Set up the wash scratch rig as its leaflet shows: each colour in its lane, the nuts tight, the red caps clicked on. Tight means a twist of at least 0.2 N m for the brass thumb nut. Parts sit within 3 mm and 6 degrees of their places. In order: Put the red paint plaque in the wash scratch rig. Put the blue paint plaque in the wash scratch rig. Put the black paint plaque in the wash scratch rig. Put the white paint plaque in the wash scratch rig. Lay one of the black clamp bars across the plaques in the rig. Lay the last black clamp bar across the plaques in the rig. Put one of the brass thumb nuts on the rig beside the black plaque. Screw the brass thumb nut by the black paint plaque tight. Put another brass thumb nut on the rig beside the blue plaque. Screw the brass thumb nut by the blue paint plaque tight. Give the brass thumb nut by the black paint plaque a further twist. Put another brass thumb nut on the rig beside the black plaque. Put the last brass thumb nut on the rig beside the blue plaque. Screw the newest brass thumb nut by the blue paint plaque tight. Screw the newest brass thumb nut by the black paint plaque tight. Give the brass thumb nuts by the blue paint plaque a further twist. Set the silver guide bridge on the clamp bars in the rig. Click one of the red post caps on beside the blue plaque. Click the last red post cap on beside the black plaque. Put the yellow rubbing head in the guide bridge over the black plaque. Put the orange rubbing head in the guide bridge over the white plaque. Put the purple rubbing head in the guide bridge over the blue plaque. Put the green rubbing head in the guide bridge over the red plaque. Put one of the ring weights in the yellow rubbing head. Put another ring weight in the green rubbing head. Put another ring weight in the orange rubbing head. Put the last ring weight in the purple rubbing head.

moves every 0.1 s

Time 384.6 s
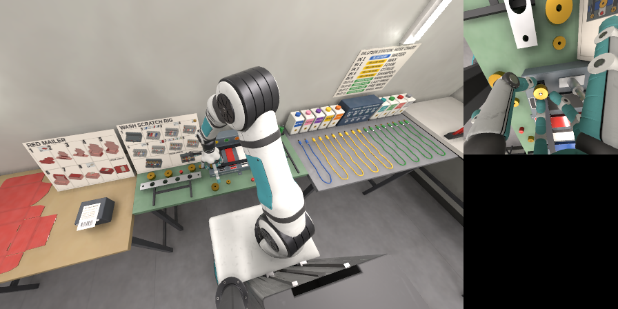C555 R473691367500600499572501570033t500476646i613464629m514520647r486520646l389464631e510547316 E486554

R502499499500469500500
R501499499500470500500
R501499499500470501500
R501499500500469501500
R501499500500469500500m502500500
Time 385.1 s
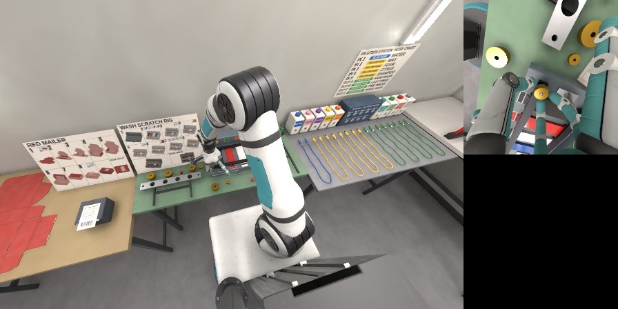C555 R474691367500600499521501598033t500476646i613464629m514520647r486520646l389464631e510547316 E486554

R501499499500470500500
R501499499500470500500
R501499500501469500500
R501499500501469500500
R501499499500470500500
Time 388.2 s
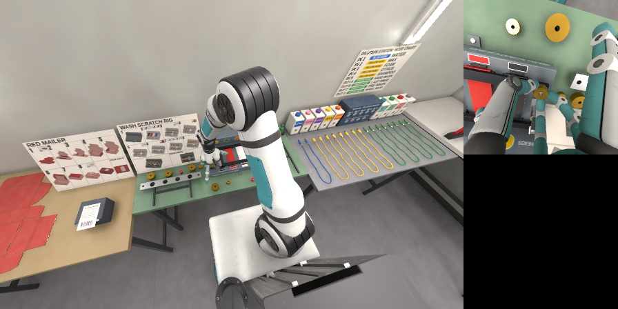C555 R474691367500600500411500546022t500481646i607465634m511515646r488516646l395466636e510547316 E486554

Ri494502505l506502504
Ri494502504l507502504
Ri494502504l507502504
Ri493502504l507502504
Ri493502504l507502504
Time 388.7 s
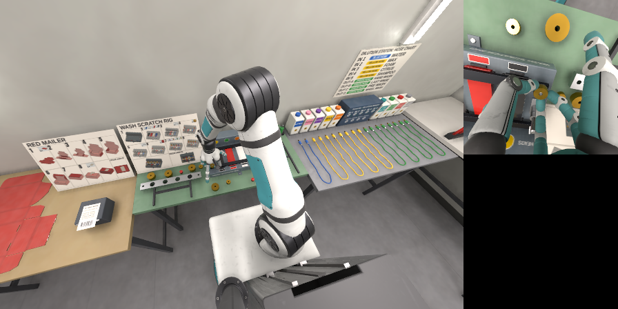C555 R474691367500600500411500546022t500481646i599468640m511515646r488516646l404469642e510547316 E486554

Ri494502504l507502503
Ri494502503
hold
Ri498500501
Ri498500501
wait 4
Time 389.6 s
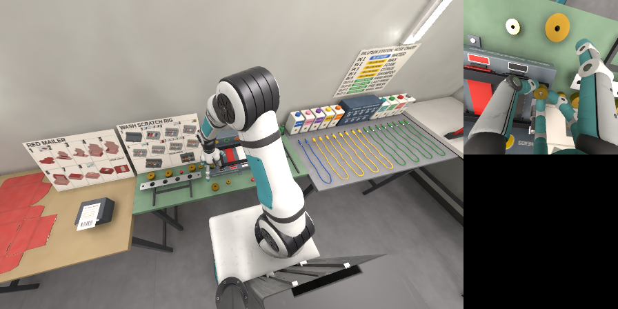C555 R474691367500600500411500546022t500481646i589471645m511515646r488516646l411471645e510547316 E486554

R501499499500504500500
R501499499500518500500
R501498499500532500500
R501498499500539500500
R501499499500540500500
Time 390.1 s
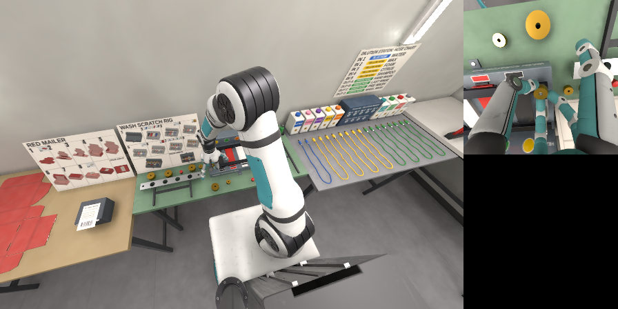C555 R474691366500600500437500577022t500481646i589471645m511515646r488516646l411471645e510547316 E486554

R501499499500540500500
R501499499500539500500
R501499499500539500500
R501498499500540500500
R501498499500540500500
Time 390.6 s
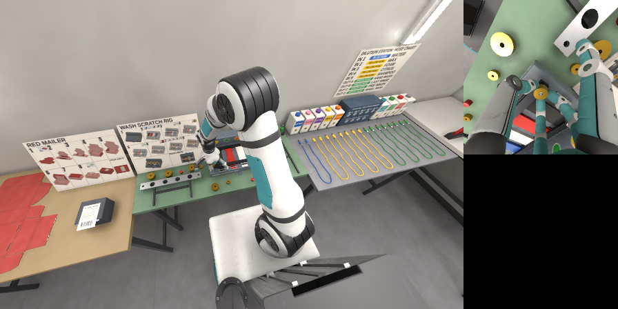C555 R474691366500600500506500600022t500481646i589471645m512515646r489516646l411471645e510547316 E486554

R501499499500539500500
R501499500500539501500
R501499500500540501500
R501498499500540500500
R501499499500539500500
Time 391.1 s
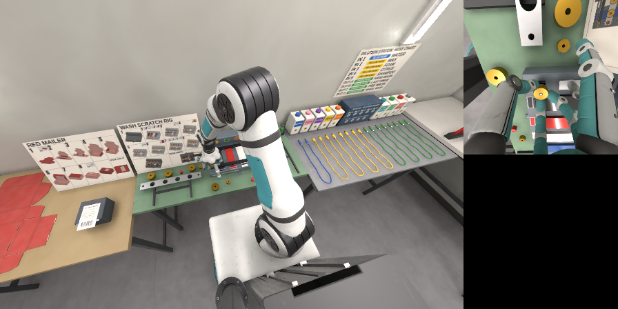C555 R473691367500600500573500569022t500481646i589471645m512515646r489516646l411471645e510547316 E486554

R501499500500539500500
R501498500500540500500
R501499499500540500500
R501499499500540500500
R501499499500539500500
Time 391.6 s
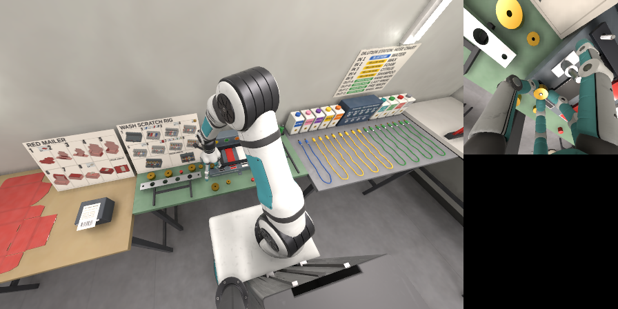C555 R473691367500600500600500509022t500481646i589471645m512515646r489516646l411471645e510547316 E486554

R501499500500539500500
R502498499500536500500
R502498499500522500500
Rm493494496
hold
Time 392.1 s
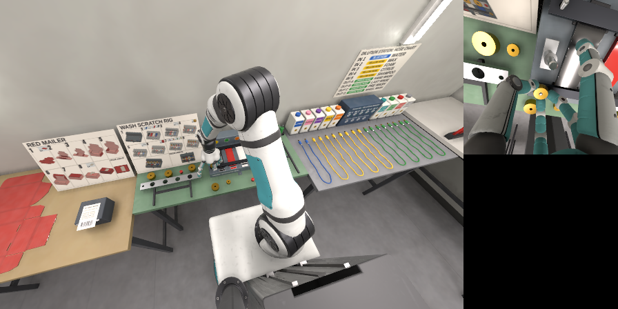C555 R474691367500600499589500454022t500481646i589471645m512515646r489516646l411471645e510547316 E486554

hold
R501499499500500500500t500506497m496495497r503496498
Rt500502499m499499499r501499499
Rt500499500m501500500r500501500
Rm501501500
Rt500499500r500501500
Rm500501500r499501500
Rt500497500i503499499m502503500r498503500l497499499
Rt500497500m502503500
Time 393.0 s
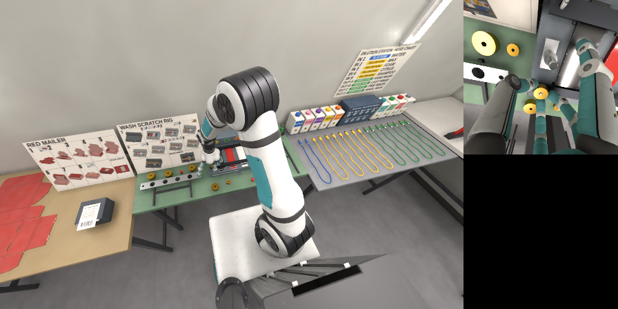C555 R474691367500600499589500454027t500478646i590471645m513517647r487517646l411471645e510547316 E486554

Ri505498497l495498498
Ri510497494m501502500l488496493
Rt500499500i514496490l487496492
Ri515495489l487496491
Rl489497492
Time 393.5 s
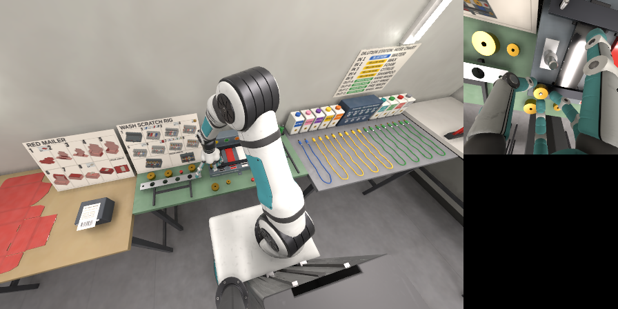C555 R474691367500600499589500454033t500476646i604466636m515520647r486519646l397466637e510547316 E486554

Ri508497493l492497493
Rl494498495
Ri503499497l496499497
hold
Ri501500499
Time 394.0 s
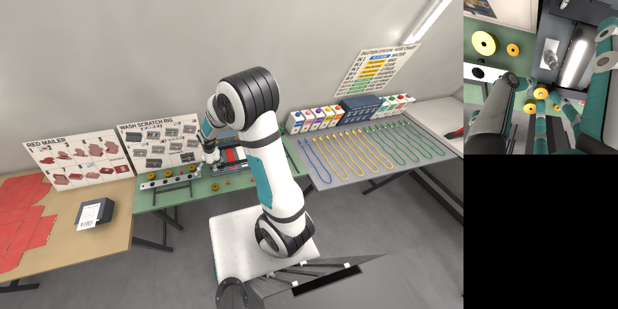C555 R474691367500600499589500454033t500475646i612463630m515520647r486519646l387463629e510547316 E486554

hold
hold
R501499500500497500500
R501499500500486500500
R501499499500475500500
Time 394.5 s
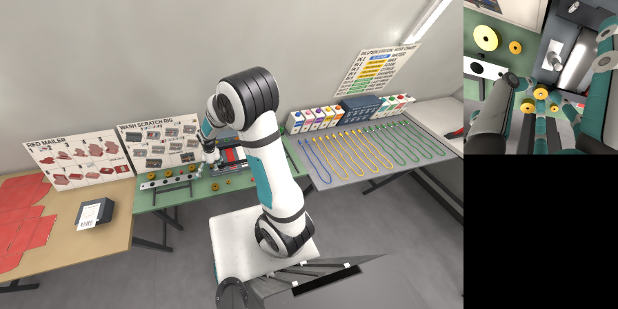C555 R473691367500600499594500467033t500475646i612463629m515520647r486520646l387464629e510547316 E486554

R501499499500470501500
R502499499500469501500
R502499500500469500500
R501499500500470500500
R501499499500470500500
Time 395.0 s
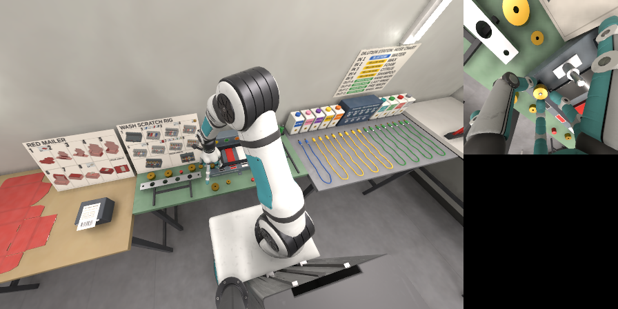C555 R474691367500600499597500524033t500475646i612463629m515520647r486520646l387464629e510547316 E486554

R501499499501469501500
R501499499501469501500
R501499499500470500500
R501499500500470500500
R501499500500469500500
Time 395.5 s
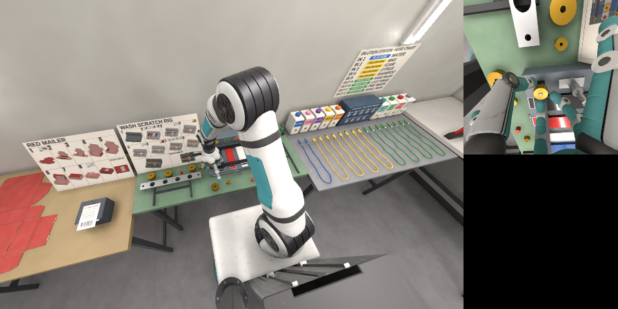C555 R474691367500600500568500574033t500475646i612463629m515520647r486520646l387464629e510547316 E486554

R501499499500469500500
R501499499500470500500
R501499499500470500500
R501499500500469500500
R500499500500469500500
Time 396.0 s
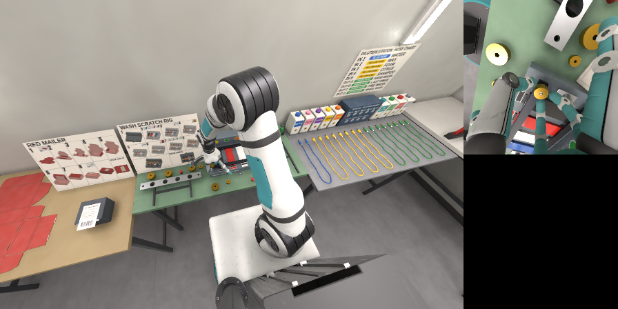C555 R474691367500600500516500599033t500475646i612463629m514520647r486520646l387464629e510547316 E486554

R501499499500470501500
R501499499500470501500
R501499500500469500500
R501499500500469500500
R501499499500470500500
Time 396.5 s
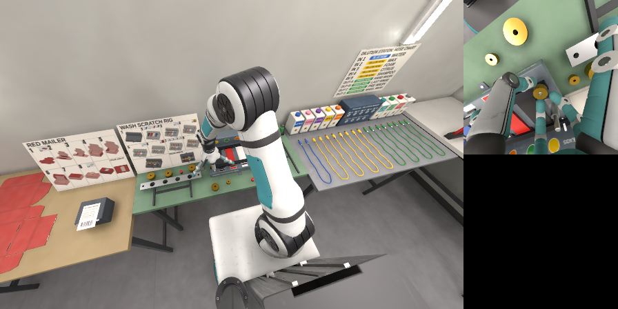C555 R473691367500600500459500591033t500475646i612463629m514520647r486520646l387464629e510547316 E486554

R502499499500470500500
R502499499500469500500
R501499499500469500500
R501499499501470500500
R501499500501473501500r500502500
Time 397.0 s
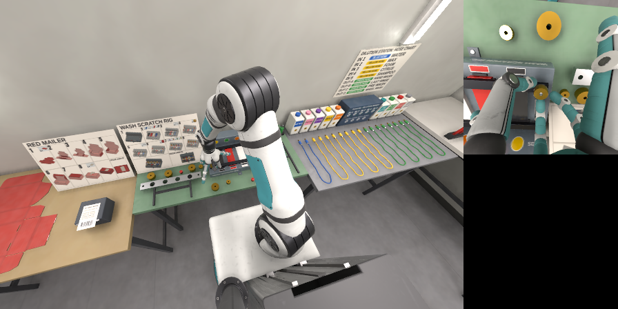C555 R474691366500600500416500554033t500475646i612463629m514520647r486519646l387464629e510547316 E486554

R501499500500483500500
R501499500
hold
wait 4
Rt500502500m499498500r501499500
Rt500505500m497496500r502496500
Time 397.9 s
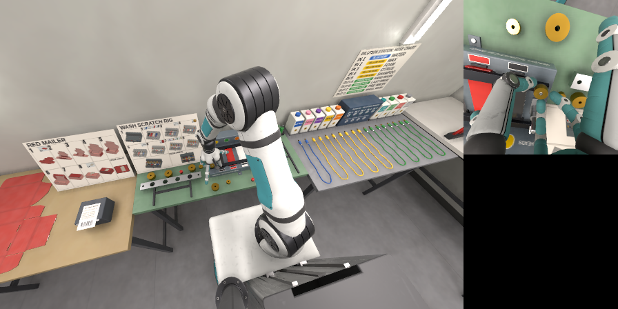C555 R474691367500600500411500546033t500476646i612463629m514520647r486520646l387464629e510547316 E486554

hold
Rt500505500m497496500r502496500
Rt500505500m497496500r503496500
Rt500500499m499500500
Rt500502498m498498498r501499499
Rt500506496i498501502m496495496r503496497l502500502
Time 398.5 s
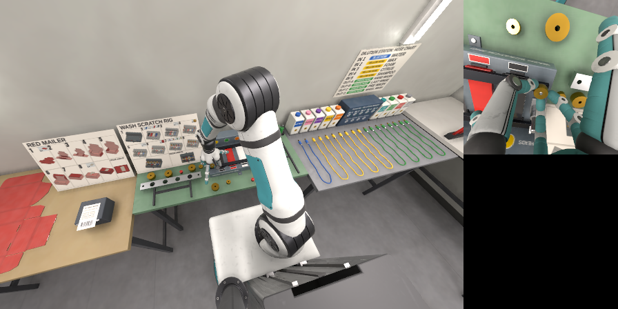C555 R474691367500600500411500546024t500480646i612463629m512516647r488516647l387464629e510547316 E486554

Rt500510496i495502504m495493496r504494496l506502505
R501499499t500507497i494502505m496494497r503496497l507502506
Rt500507497i494502505l506502505
Ri494502505l506502505
Ri494502504l506502505
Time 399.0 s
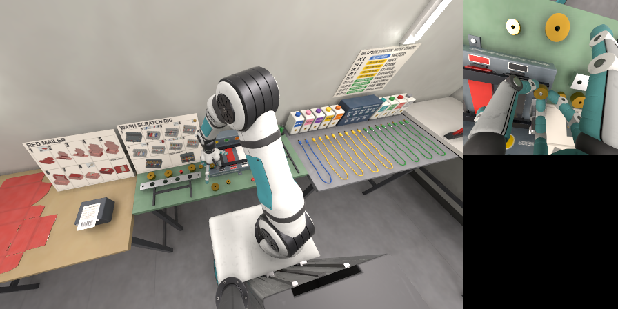C555 R474691367500600500411500546023t500481646i605466636m511516647r488516646l396466636e510547316 E486554

Ri494502504l506502504
Ri494502504r504495498l505502503
Ri494502504l503501502
Ri495502503r504495497l505502503
Ri495502503m495494497l506502503
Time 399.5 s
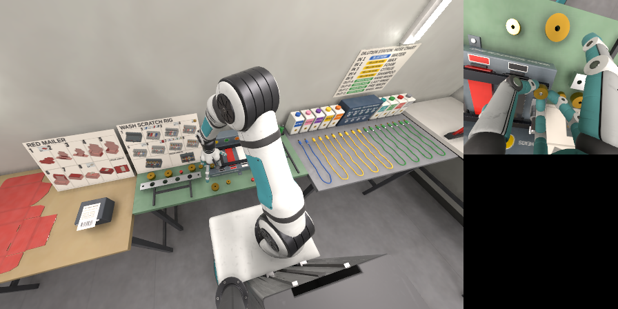C555 R474691367500600500411500546023t500481646i596469641m511516647r488516646l403469641e510547316 E486554

Ri495501503l504501502
Rt500508496l504501502
Ri496501503l504501502
Ri496501502
hold
